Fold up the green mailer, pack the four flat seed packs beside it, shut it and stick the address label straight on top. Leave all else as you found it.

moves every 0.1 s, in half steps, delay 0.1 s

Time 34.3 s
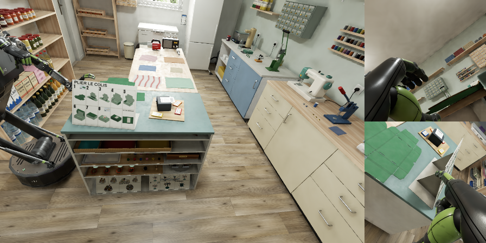C538 R270629512500600500599500517089t515488623i526643597m506540564r490538559l479537554e282588441 L313704623596521517479598496060t515491625i521416625m504416625r488415622l473416611e198682634

L528502505502500499500
hold
hold
hold
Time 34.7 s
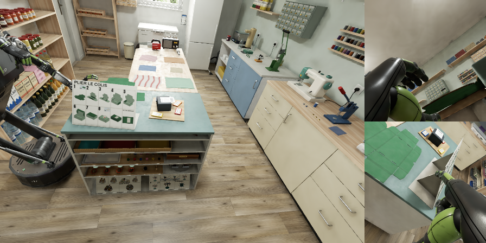C538 R270629512500600500599500517089t515488623i526643597m506540564r490538559l479537554e281588441 L317704624596520517480598496060t515491625i521416625m504416625r488415622l473416611e202683633

L506500500
L515502503
L524504503
L528502505
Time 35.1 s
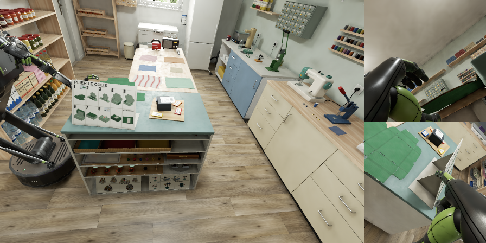C538 R270629512500600500599500517089t515488623i526643597m506540564r490538559l479537554e282588441 L320705625596520517480598496060t515491625i521416625m504416625r488415622l473416611e205683632

L529502504
L528500502
L521500503
L514500501
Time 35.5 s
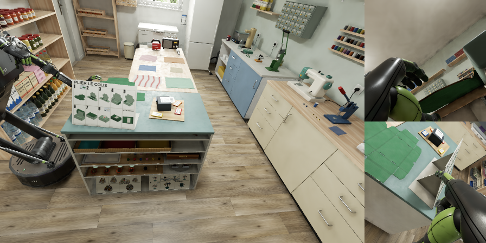C538 R270629512500600500599500517089t515488623i526643597m506540564r490538559l479537554e281588441 L326706626596520517480598496060t515491625i521416625m504416625r488415622l473416611e210684630

L507498499
L502498499
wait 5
L499498498
hold
hold
Lt500495500i500505500m500505500r500505500l499498499
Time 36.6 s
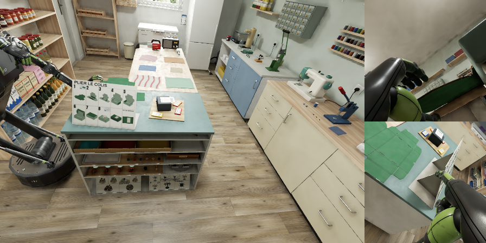C538 R270629512500600500599500517089t515488623i526643597m506540564r490538559l479537554e281588441 L328706626596521517480598496060t515491625i521416625m504416625r488415622l473416611e212684629

Ll499498499
Lt500495500i500505500m500505500r500505500l499498499
Lt500496500i500505500m500505500r500505500l499497498
Lt500496500i500505500m500505500r500505500l499496498
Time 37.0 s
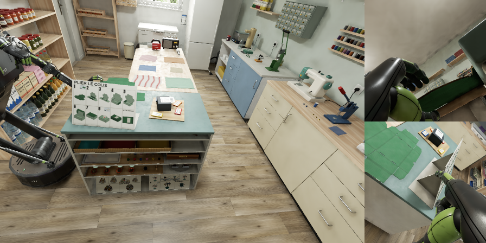C538 R270629512500600500599500517089t515488623i526643597m506540564r490538559l479537554e281588441 L328706626596521517480598496048t515485625i521422625m504422625r488421622l473418611e212684629

Lt500496500i500505500m500505500r500505500l499496498
Lt500496500i500505500m500505500r500505500l499492498
Lt500496500i500505500m500505500r500505500
Lt500496500i500505500m500505500r500505500
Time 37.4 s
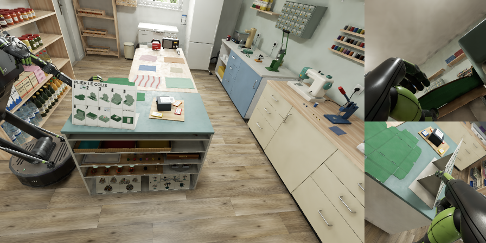C538 R270629512500600500599500517089t515488623i526643597m506540564r490538559l479537554e281588441 L328706626596521517480598496037t515480625i521429625m504428625r488428622l473412610e212684629

Lt500496500i500505500m500505500r500505500
Lt500495500i500505500m500505500r500505500
Lt500495500i500505500m500505500r500505500
Lt500495500i500505500m500505500r500505500
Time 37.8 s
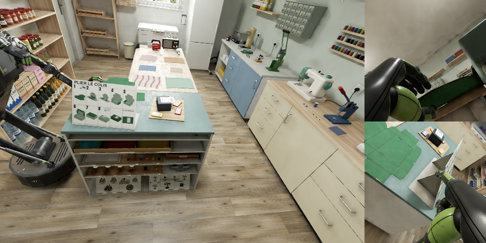C538 R270629512500600500599500517089t515488623i526643597m506540564r490538559l479537554e281588441 L328706626596521517480598496025t515475625i521435625m504435625r488434622l472410609e212684629

Lt500495500i500505500m500505500r500505500
Lt500495500i500505500m500505500r500505500
Lt500496500i500505500m500505500r500505500
Lt500496500i500505500m500505500r500505500
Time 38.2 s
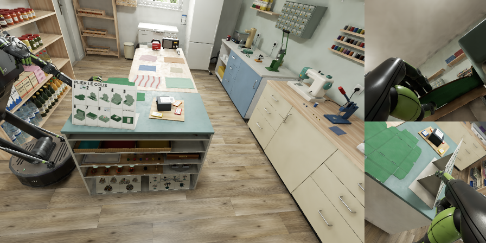C538 R270629512500600500599500517089t515488623i526643597m506540564r490538559l479537554e281588441 L328706626596521517480598496013t515469625i521441626m504441625r488440622l472410609e212684629

Lt500495500i500506500m500505500r500505500
Lt500495500i500506500m500505500r500505500
Lt499495500i500505500m500505500r500505500
Lt499495500r500504500
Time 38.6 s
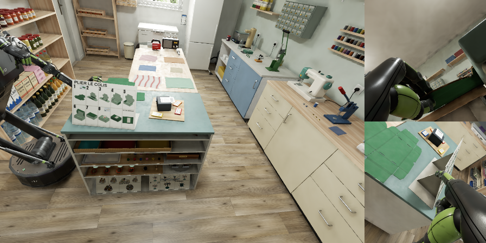C538 R270629512500600500599500517089t515488623i526643597m506540564r490538559l479537554e281588441 L328706626596521517480598496002t515464625i521447626m504447626r488447622l472410609e212684629

Lt500494498i500505498m500502499r500507500
Lt502482493i499511496m500505497
Lt504471485i498516492m501508495r501505498l500501500
Lt505467482i498517491m501508495r501506497
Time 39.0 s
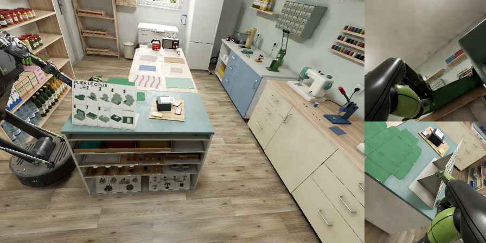C538 R270629512500600500599500517089t515488623i526643597m506540564r490538559l479537554e281588441 L328706626596521517480598496000t516463624i523450626m504449625r487450623l472410609e212684629

Lt504467483i496518491m501508496l500501500
Li494517492m500507497r501505498l500502501
hold
Lr501506497
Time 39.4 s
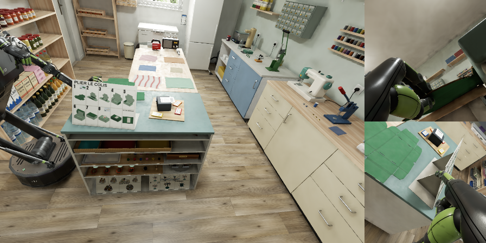C538 R270629512500600500599500517089t515488623i526643597m506540564r490538559l479537554e281588441 L328706626596520517480598497000t516462624i522450625m505450625r488450622l472412610e212684629

Ll501499500
L493498501499502498500
L484498503499504498500
L478498508498506501500
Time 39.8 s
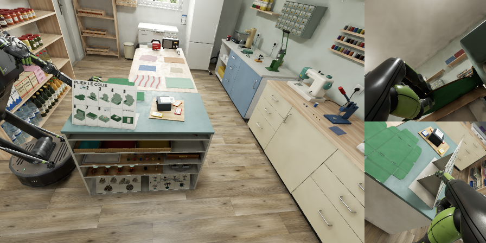C538 R270629512500600500599500517089t515488623i526643597m506540564r490538559l479537554e281588441 L326706626597520516480598497000t516462624i522450625m504450625r487451622l472412610e211684630

L474498512498508501500
L473498518500510500500
L478498521500512500500
L483498520500512500500
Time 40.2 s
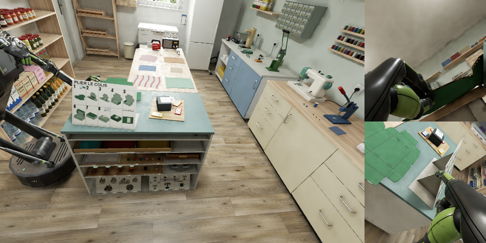C538 R270629512500600500599500517089t515488623i526643597m506540564r490538559l479537554e281588441 L322706629597520510480598498000t516462624i522450625m504450625r487451622l472412610e208681634

L487498516499510498500
hold
hold
hold
